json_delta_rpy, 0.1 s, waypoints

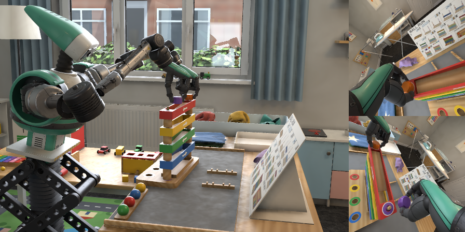R 526 -95 335, 0 0 -100, 82 57 0, 16, tips 15 25 124, 15 66 125, 7 45 63, -10 43 56, -22 42 51. L 535 184 306, 0 0 -100, -100 -9 0, 16, tips 16 -25 124, 15 -68 125, 6 -44 70, -10 -42 62, -21 -41 55. Base. Camera 731 -1541 549, -14 97 -19, 99 15 1

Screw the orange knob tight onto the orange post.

{"right": {"position": {"x": -0.2, "y": -0.1, "z": 0.5}, "grip": 0.01, "thumb": {"thumb_x": 1.0, "thumb_y": 9.0, "thumb_z": -2.0}, "index": {"index_x": 1.1, "index_y": -8.8, "index_z": -2.0}, "middle": {"middle_x": 0.0, "middle_y": 0.0, "middle_z": -0.1}, "ring": {"ring_x": 0.0, "ring_y": 0.1, "ring_z": 0.0}, "little": {"little_x": 0.1, "little_y": 0.0, "little_z": 0.0}}, "left": {"position": {"x": -0.2, "y": 0.5, "z": 0.2}, "grip": 0.01, "thumb": {"thumb_x": -4.5, "thumb_y": -17.4, "thumb_z": -3.9}, "index": {"index_x": 4.3, "index_y": 16.3, "index_z": -4.8}, "middle": {"middle_x": -0.1, "middle_y": -0.1, "middle_z": 0.3}, "ring": {"ring_x": 0.0, "ring_y": 0.0, "ring_z": 0.1}, "little": {"little_x": 0.6, "little_y": 0.0, "little_z": -1.5}}, "base": {"forward": 0.4, "left": 0.0, "turn_left": 0.0}}
